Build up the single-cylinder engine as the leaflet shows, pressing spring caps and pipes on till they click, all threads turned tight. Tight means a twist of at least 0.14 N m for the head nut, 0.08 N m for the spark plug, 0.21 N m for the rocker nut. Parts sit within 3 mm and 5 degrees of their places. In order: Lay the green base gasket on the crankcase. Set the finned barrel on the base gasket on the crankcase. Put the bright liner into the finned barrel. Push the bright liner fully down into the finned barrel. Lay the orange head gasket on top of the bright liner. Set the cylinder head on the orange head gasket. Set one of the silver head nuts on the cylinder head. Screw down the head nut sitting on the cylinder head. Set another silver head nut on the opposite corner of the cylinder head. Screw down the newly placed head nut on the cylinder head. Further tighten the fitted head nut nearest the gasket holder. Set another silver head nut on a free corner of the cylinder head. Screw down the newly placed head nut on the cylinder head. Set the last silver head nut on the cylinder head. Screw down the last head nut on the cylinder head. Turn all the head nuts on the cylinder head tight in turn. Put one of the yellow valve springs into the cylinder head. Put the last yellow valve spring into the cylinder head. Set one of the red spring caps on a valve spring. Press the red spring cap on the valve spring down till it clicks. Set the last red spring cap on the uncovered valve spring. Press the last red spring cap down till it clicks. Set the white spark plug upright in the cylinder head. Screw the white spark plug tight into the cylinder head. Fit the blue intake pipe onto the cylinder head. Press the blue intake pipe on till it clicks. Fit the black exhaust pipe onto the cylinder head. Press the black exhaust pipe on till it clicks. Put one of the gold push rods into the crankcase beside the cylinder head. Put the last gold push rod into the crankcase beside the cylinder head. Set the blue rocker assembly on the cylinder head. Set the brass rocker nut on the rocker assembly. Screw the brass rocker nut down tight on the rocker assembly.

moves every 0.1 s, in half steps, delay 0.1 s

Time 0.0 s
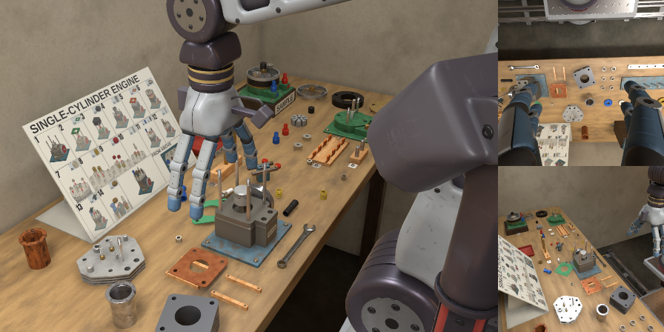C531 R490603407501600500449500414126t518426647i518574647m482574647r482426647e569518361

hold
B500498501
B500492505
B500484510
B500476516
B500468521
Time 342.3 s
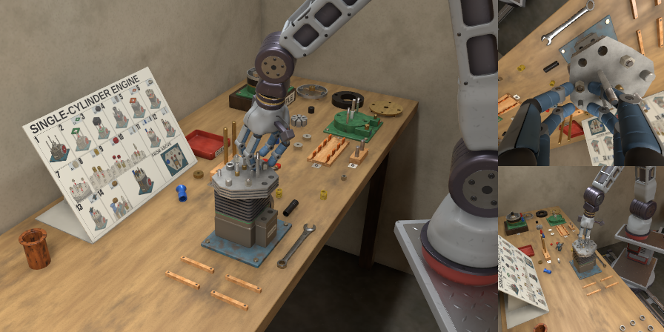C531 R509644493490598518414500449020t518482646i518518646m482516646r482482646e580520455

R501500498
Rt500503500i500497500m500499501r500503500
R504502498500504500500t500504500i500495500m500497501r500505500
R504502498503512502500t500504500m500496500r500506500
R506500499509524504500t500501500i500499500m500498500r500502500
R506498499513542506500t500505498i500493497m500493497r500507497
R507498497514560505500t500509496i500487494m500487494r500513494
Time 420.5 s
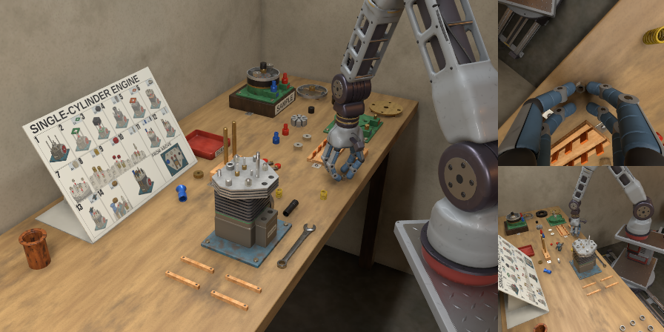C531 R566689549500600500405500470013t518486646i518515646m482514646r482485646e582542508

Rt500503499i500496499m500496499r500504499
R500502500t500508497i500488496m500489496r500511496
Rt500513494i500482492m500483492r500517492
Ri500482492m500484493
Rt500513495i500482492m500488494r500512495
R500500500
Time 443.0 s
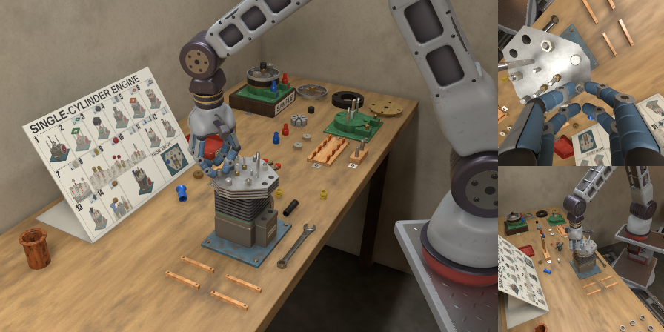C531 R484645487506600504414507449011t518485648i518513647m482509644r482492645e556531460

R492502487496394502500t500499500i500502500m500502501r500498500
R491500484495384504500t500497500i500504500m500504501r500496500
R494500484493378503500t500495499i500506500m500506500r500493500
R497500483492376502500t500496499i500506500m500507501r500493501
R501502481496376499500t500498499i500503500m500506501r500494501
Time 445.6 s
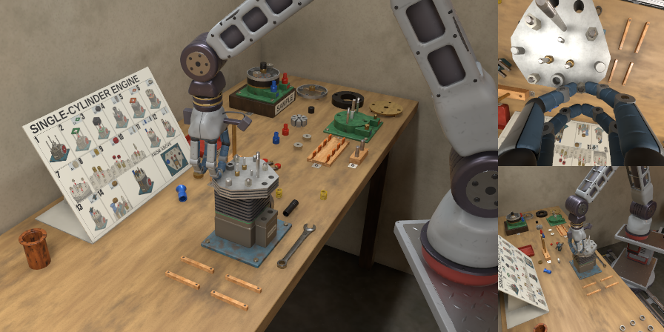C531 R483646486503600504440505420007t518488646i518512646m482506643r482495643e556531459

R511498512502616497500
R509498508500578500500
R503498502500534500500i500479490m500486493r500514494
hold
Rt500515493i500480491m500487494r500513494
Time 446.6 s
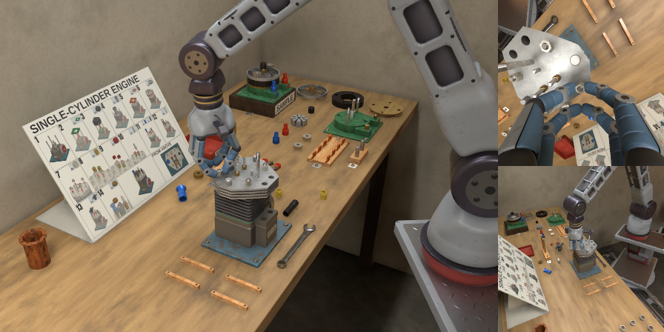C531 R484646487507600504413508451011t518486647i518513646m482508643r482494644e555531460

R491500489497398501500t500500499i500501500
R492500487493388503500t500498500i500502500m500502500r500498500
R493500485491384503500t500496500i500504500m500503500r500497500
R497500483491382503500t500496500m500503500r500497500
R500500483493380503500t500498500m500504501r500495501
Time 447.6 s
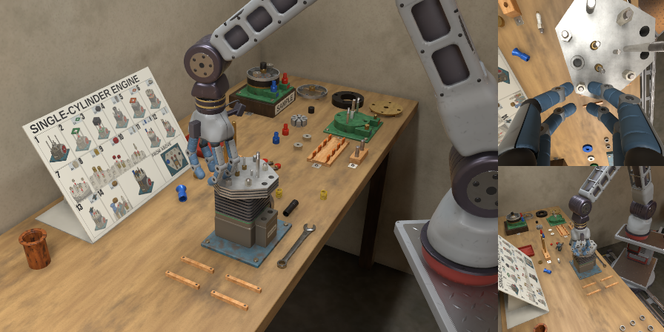C531 R484646479500600500581500441020t518482646i518518646m482517646r482483646e558529458

hold
R500500500500500500500r500499500
Rr500500501
R500500500500502500500t500504500i500497500m500497500r500504500
R499500502500504500500t500505500i500496500m500496500
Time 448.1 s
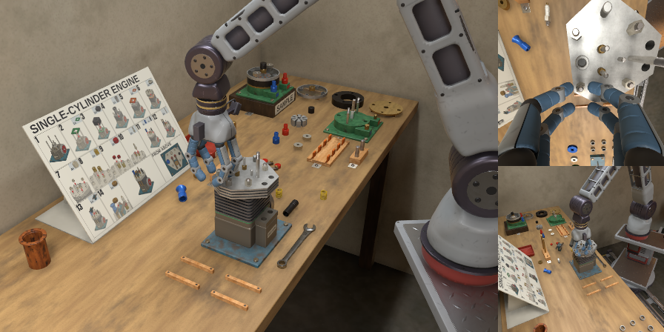C531 R484646479500600500583500445019t518483646i518518646m482518646r482483647e558529457

R499500502500510500500r500505499
R499500502500514500500t500503500i500496500m500496500r500503500
R497500505500538500500t500503499i500496499m500496499r500505499
R492500509500570500500t500510496i500487495m500487495r500514495
R491500513500598500500t500516493i500479490m500480490r500521490
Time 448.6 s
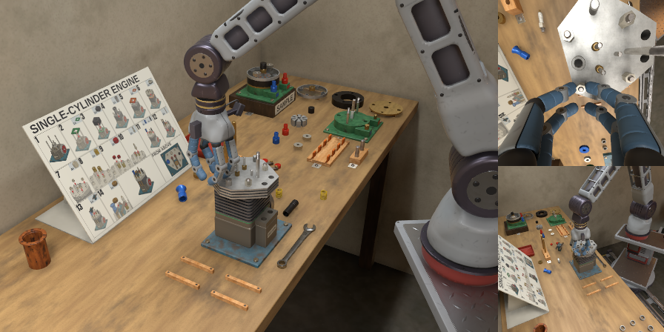C531 R483646481501600500557500418009t518488646i518513646m482508644r482494644e558530458

R493500514499614502500t500516492i500477488m500481490r500520489
R496500517502622501500t500515493i500478489m500485492r500516492
R500500517506624499500t500514494i500480491m500487494r500513493
R503500517508622498500r500513494
R504500515509618497500t500513494i500481492m500488495r500512494
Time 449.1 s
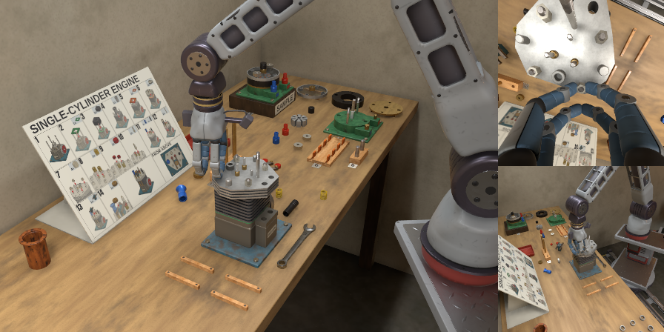C531 R483646485502600504454505411008t518489646i518512646m482506643r482495643e556531459

R508500513506618495500i500482492
R511500512502622497500t500511495i500484493m500490496r500510495
R510498510501594498500t500511496i500486495m500492497r500508497
R505498503500546500500t500510496i500488495m500493497r500507497
R502500501t500509496m500494497r500506497
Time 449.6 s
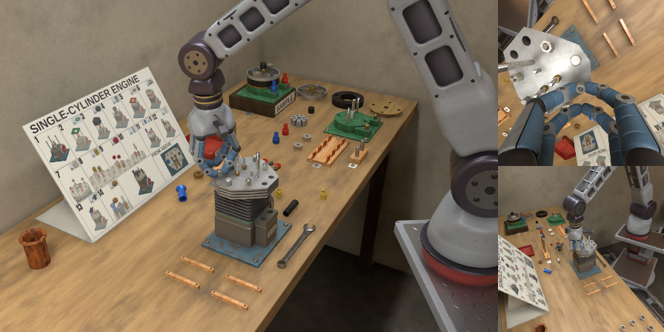C531 R485646487507600502407508465008t518488647i518512646m482506644r482495644e555531460

Rt500508497i500492497m500497499r500504499
Rt500506498i500494498m500499500r500501500
R498500499501496498500t500503499i500497499m500499500
R498500499501488498500t500500499i500499500m500499500r500501500
R495500497501462498500t500499500i500500499m500500499r500500499
R490500493501428498500i500501500
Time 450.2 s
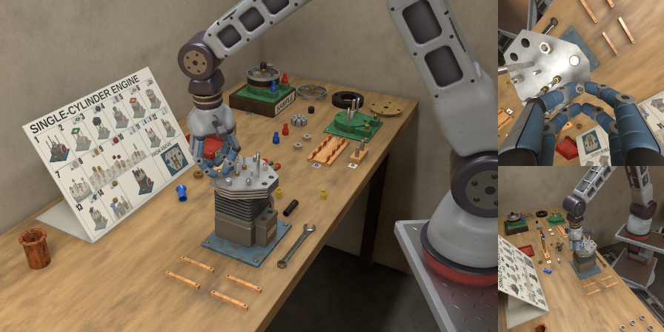C531 R485645487508600503409509459010t518487647i518513646m482508645r482494645e555531460

R489502488499402502500t500499500m500501499r500499499
R492502487494390505500t500498500i500501500m500502500r500498500
R495500487489386505500t500495499i500506500m500505500r500494500
R496500485491384503500i500507501m500507502r500491502
R500500483492382502500t500497500i500507501m500508502r500491502
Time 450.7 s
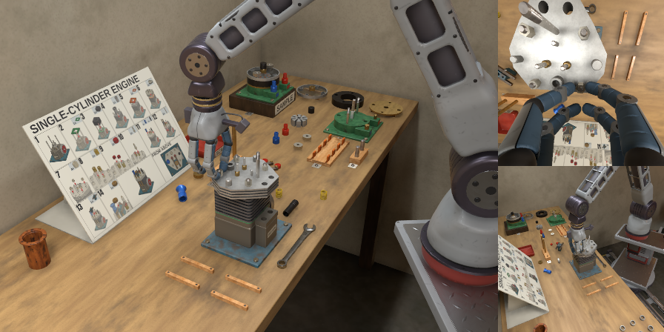C531 R482646484501600503476503403018t518483647i518516646m482511644r482490644e557530459

R503500482496380499500i500502501m500506502
R506500485498376499500r500496501
R511500484500376500500t500501500i500499500m500502501
R511500488500398500500
R506500495500446500500
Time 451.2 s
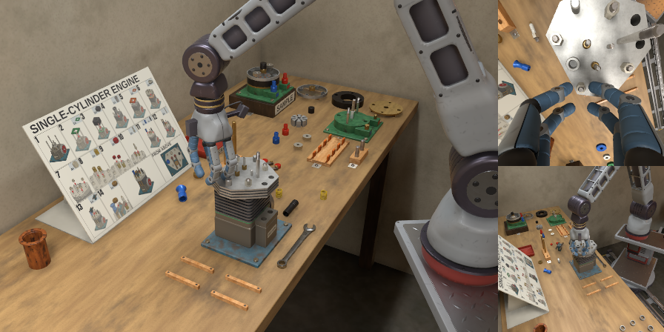C531 R484646480500600500574500433022t518481647i518519647m482518646r482482646e558529458

R501500498500484500500i500499500m500501500
R500500500
hold
Rt500503500i500497500m500497500r500502500
R499500502500502500500t500505500i500495500m500495500r500504500
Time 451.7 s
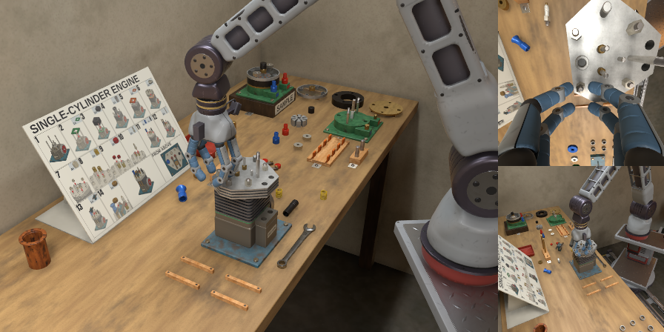C531 R484646479501600500583499445020t518482647i518518647m482518646r482482646e558529457

R499500502500506500500t500505500i500495500
R499500502500512500500t500504500i500495500m500495500r500504500
R498500503500530500500t500504498i500494498m500494498r500505498
R493500507500562500500t500510496i500485494m500486494r500514495
R490500510500590500500t500516493i500478489m500479490r500521490
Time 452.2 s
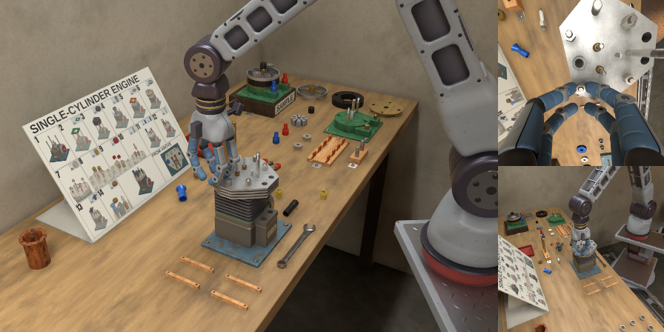C531 R483646480501600500567500426010t518487646i518513646m482509645r482490645e558530458

R491500516500610500500t500516492i500476488m500481490r500520490
R495500518502618501500t500516492m500485492r500516492
R497500518504620501500t500514494i500479490m500487494r500513494
R501500516508618498500t500512495i500480491m500489495r500512495
R504500515511618495500i500481492r500511495
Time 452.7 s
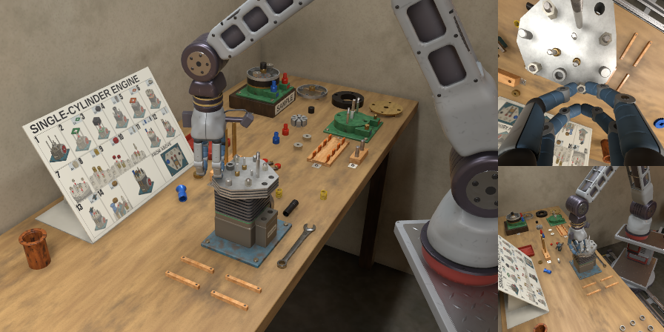C531 R482646484502600503472503404008t518489646i518512646m482505643r482494644e556531459

R507500515511618495500t500511495i500484493m500491496r500509496
R510500514505620496500t501509496i500486494m500494497r500506497
R512500511501608498500t501508497i500489496m500496499r500504498
R508500506501564498500t500507497i500491497m500497499r500503499
R503500502501522498500m500498499r500503499
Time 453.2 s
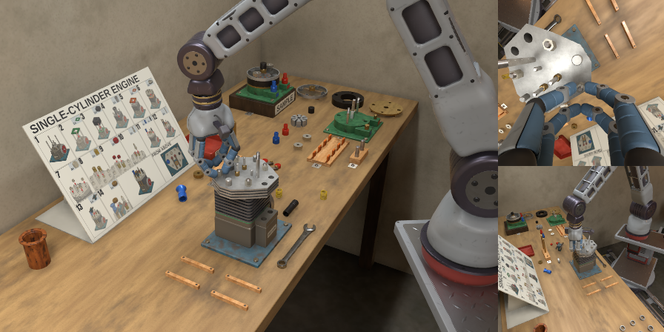C531 R485646487508600503407509464008t519488647i518512646m482506644r482493644e555532460

Rt500506498i500493498m500499500r500501500
R500500500500500500500i500494498r500501500
R500500500500498500500t500504499i500496499m500499500
R498502499500492500500t500501500i500499500m500499500r500501500
R497502498500476500500t500500499i500501500m500500499r500500499
R493502495500442500500t500499500
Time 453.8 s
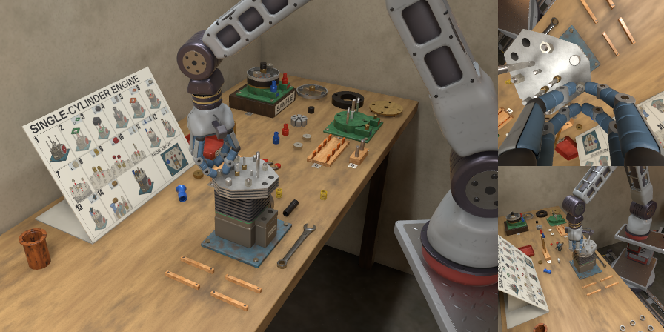C531 R484646487508600503410509458010t519486647i518512646m482507645r482493645e555532460

R491502492499412502500t500499499i500501500m500501499r500499499
R490502486497394505500t500499500i500501500m500502500r500498500
R493502485494386505500t500496499i500504500m500504500r500496500
R496500485491384503500t500495499i500506500m500508501r500493501
R499500484490382500500t500496500i500507501m500508502r500492502
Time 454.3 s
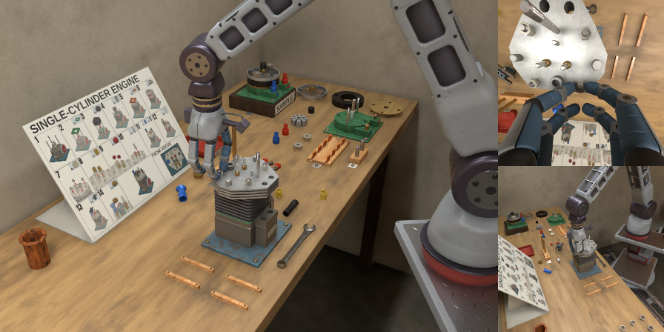C531 R482646484501600503478503402017t519482646i518516646m482511644r482489644e556531459

R501500484494380501500t500499500m500507502
R505500482497378501500i500501501r500496502
R510500482500376500500m500503501r500497501
R510502485500384500500
R507500493500426500500
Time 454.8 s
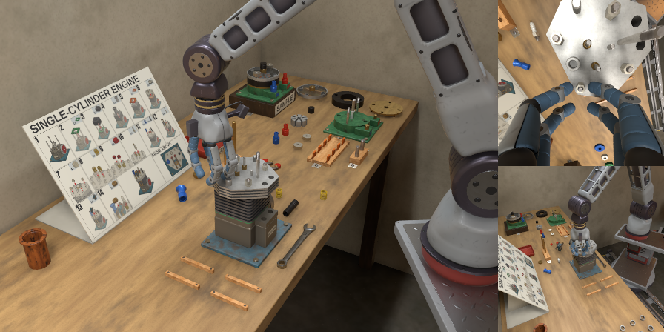C531 R484646479500600500580500440021t519481646i518519647m482518646r482482647e558529458

R502500497500470500500
R500500500
hold
Rt500501500i500498500m500499500r500502500
R499502502500504500500t500504500i500495500m500496500r500505500
R499502502500506500500t500504500
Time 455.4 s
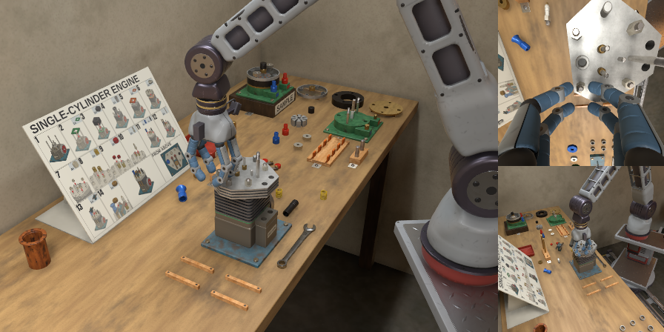C531 R484646479501600500583499444017t519483646i518517647m482516646r482484647e558529457

R499502502500510500500t500504500i500495500m500496500r500505500
R498502503500520500500t500501500i500497499m500498500r500502499
R494502505500548500500t500506498i500489496m500491497r500510496
R492502509500580500500t500512495i500482492m500483492r500518492
R491500513500604500500t500516493i500477489m500478490r500522490
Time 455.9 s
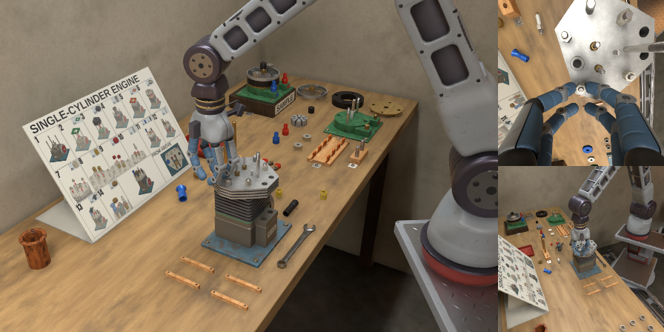C531 R483646481501600500551500414008t519488646i518512646m482507643r482495643e557530458

R493500517502616501500i500477489m500483491
R496500519504620501500t500515493i500477489r500516492
R500500517507618500500i500476489m500484492
R503500517509616497500i500477489
R504500515511616495500
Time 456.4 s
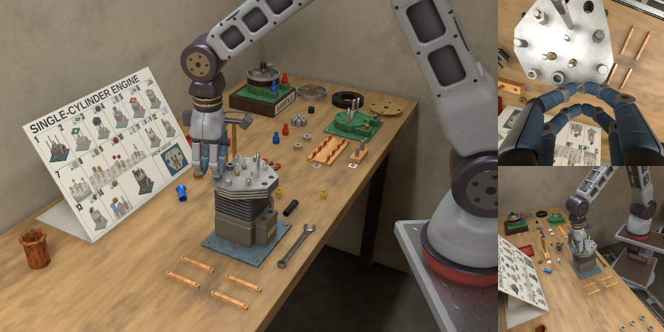C531 R483646485504600504451506413007t519488646i518512645m482506643r482496643e556531459

R508500513508620496500
R513500514504618498500
R510500510501584498500
hold
R501500503500508500500i500479490m500485492r500514492
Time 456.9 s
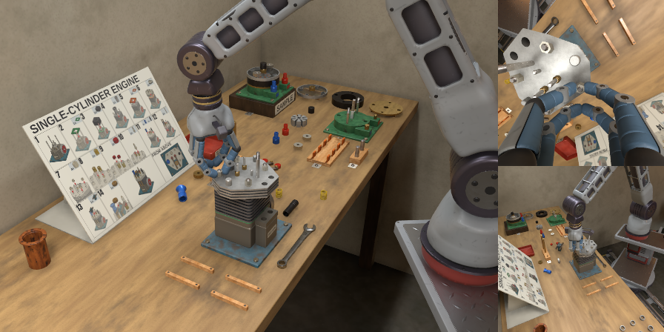C531 R485646487509600503407509465007t519488646i518511645m482506643r482496643e555532460

hold
Rt500513494i500482492m500487494r500512494
R500500500500492500500t500506498i500492497m500494498r500505498
R498500499500484500500t500499500i500500501m500500501r500500501
R495500497500456500500i500501500m500501500r500499500
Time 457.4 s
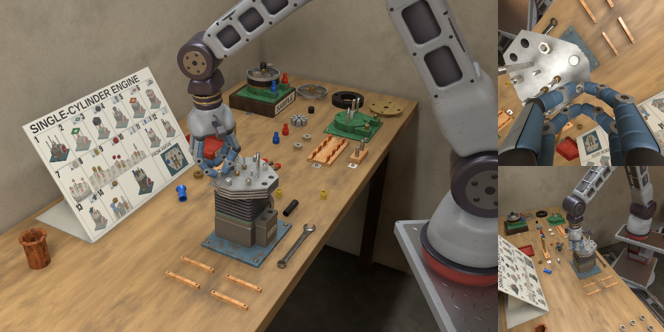C531 R484646487508600503410509458010t519486646i518512646m482508645r482494644e555532460

R490500493500422500500t500499500
R491502489499398502500t500499500i500501500m500501499r500499499
R493502485494388505500t500498499i500502499m500502499r500498499
R494502484491384506500t500496500i500503500m500503500r500497500
R497500483491384503500t500497500i500503500
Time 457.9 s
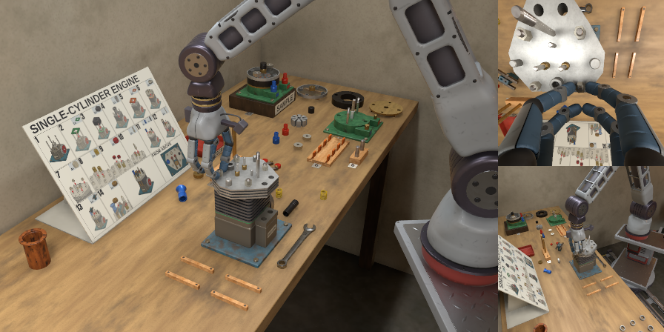C531 R482646484501600503470503405015t519484646i518515645m482510644r482492643e556531459

R500500483493382500500t500499500i500503500m500502500
R504500483496378499500i500502500m500503501r500497501
R507500483500376500500t499500500i500501501m500504502r500494502
R510500485500376500500t500499501
R510500490500406500500m500504502r500494502
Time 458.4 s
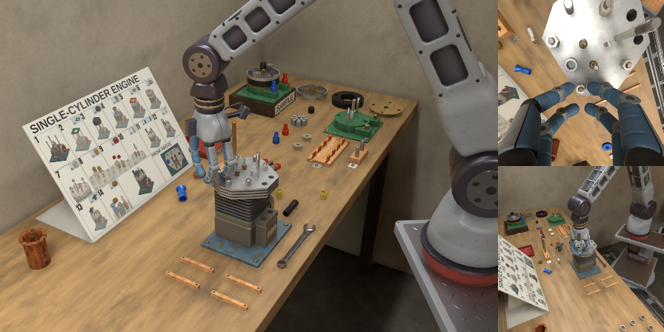C531 R483646480500600500571500429019t518482646i518517646m482514645r482487645e558530458

R505500496500454500500i500501500
Rm500502500
hold
Rt500501500i500501501m500500501
R500500500500502500500t500505500i500497501m500497501r500503501
R500500500500504500500t500506500i500496501r500504501
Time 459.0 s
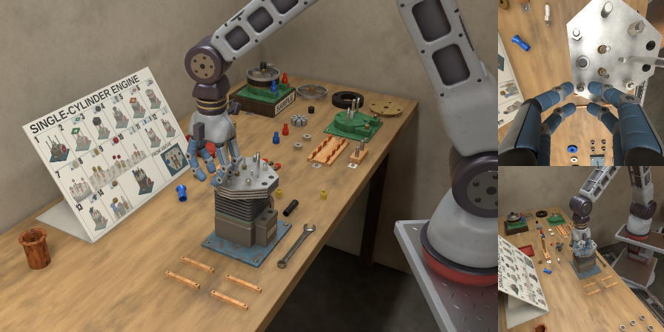C531 R484646479500600500583500445020t519482647i518518646m482517647r482484646e558529457

R499502502500508500500i500495500m500496500r500504500
R499502502500514500500t500503499i500496499m500496499r500503499
R495502504500536500500t500507497i500489496m500489496r500510496
R493502507500568500500t500501499i500497500m500499500r500501500
R492500512499596502500t500501500i500497500
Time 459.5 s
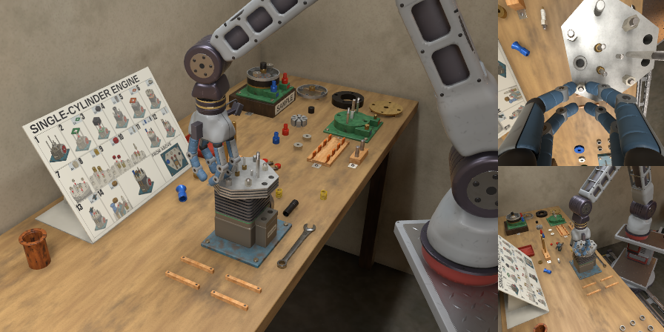C531 R483646480501600500571500430010t519487646i518514646m482508645r482491645e558530458

R491500516499612502500r500496502
R495502518502620501500t500502500i500497500
R497502518506620499500t499503499
R501502516508618498500i500496499
R504502515511616495500
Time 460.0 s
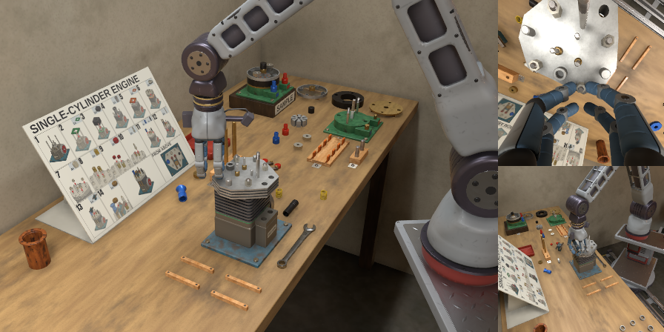C531 R482645484502600503467503406011t518486647i518513647m482512647r482488647e556531459

R507502515511618495500t500503499i500496499
R510504514505620496500
R512502511501600498500t501504499
R507502507501554498500t501505498i500496500
hold
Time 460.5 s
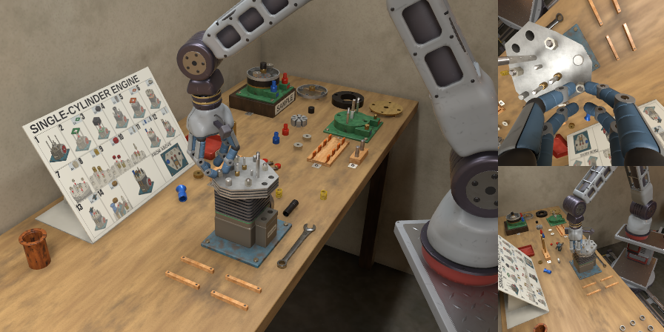C531 R485645487508600503407509464010t518486647i518513647m482512647r482488647e555532461

R500504500500502500500t500505498
Ri500496499
Rt500506498
hold
R500504500501496498500t500503497i500499499m500503500r500497500
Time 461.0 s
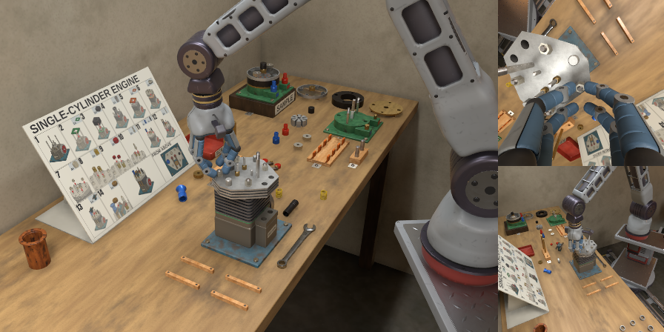C531 R485645487508600502406508466010t519486647i518512647m482512647r482488647e555532461

R498504499501488498500t500499497i500504499m500507500r500493500
R497504498502468501500t500498497i500505499
R493502493502434501500t500498499i500506500
R491500489499406502500t500497500i500506501
R490500486495392504500t500497502i500506501
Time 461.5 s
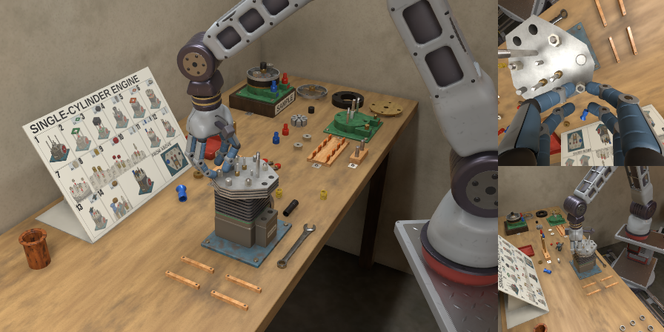C531 R483646486505600505436507423017t519483645i518517645m482518647r482482647e555531459

R493500485492386504500
R496500485491384503500i500505502
R499500484492382502500
R501500484494380501500
R505502482497376501500i500501501
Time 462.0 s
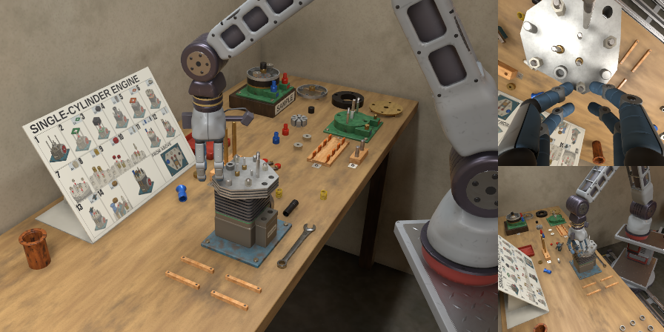C531 R482646482500600500525500403023t519482646i518521647m482518647r482481647e557530459

R511502484500376500500i500500501
R512502486500390500500
R507502493500436500500i500501501
R503502499500478500500
hold
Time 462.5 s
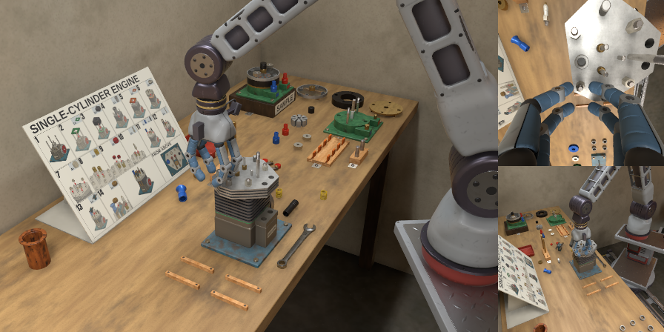C531 R484646479501600500583499445022t519482646i518519647m482518647r482481647e558529457

hold
R499502502t500502500i500497500m500497500r500503500
R499502502502506501500t500505500i500494500m500495500r500505500
R498502503502512501500m500495500r500505500
R498502503500522500500t500504500i500494500m500496500r500505500
R493502507500550500500t500504499i500494498m500493498r500507498
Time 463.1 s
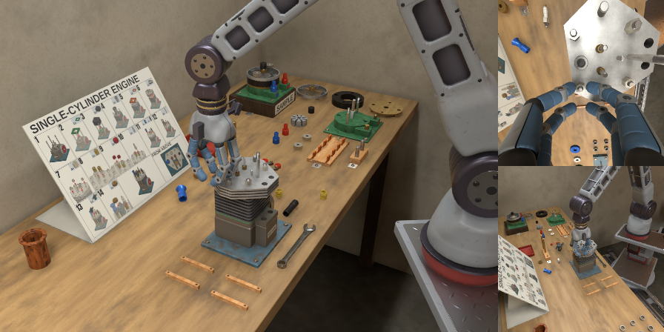C531 R484646480501600500577500436012t519486647i518514647m482513647r482487647e558529458

R490502510500580500500t500509496i500486494m500486494r500514494
R491502513499606502500t500515493i500478489m500478489r500521489
R493502517499618502500t500515493i500477489m500481490r500518490
R496500519504620501500t500516493i500477489m500483491r500516491
R499500516508618498500r500516492
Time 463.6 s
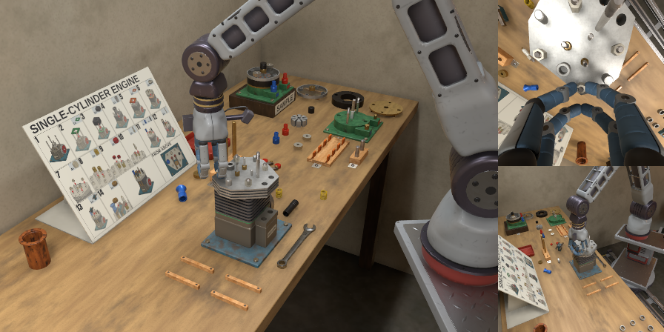C531 R482646484501600502490502401008t519488646i518512646m482505643r482494643e557530459

R501500516509616497500
R504500515511616495500t500515493i500478490m500485492
R510500514508620496500t500514493i500480491m500486493r500514493
R513500514504620498500t500513494i500482492m500487494r500513494
R510500510501584498500i500484493m500488495r500512495
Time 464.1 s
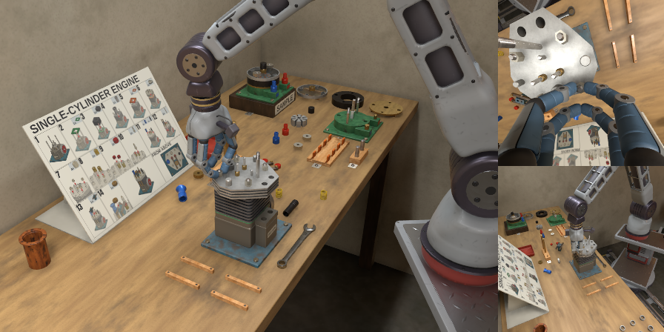C531 R485646487508600503410509458008t519488646i518511645m482505644r482494643e555532460

R504500505500536500500t500512495m500489495r500511495
Rt500511495i500485494m500490495r500510495
Rt500510495i500488495m500492496r500508496
Rt500508496i500490496m500494497r500506497
R500500500500494500500t500504499i500496499m500497499r500503499
R498500499500484500500t500500501i500500501m500499500r500501500
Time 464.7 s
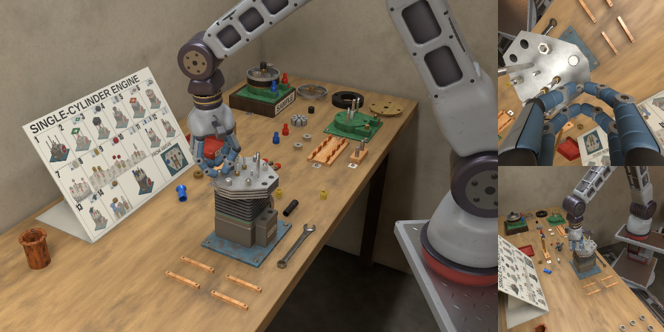C531 R485646487508600503407509464009t519487646i518512646m482506644r482494644e555532460

R495502497501454498500t500499500i500501500m500501500r500499500
R490502493501422498500
R491502489498398503500t500499499i500501499m500501499r500499499
R493502485494388505500t500498500i500502500m500502500r500498500
R496502485491384503500t500495500i500505501m500507501r500494501
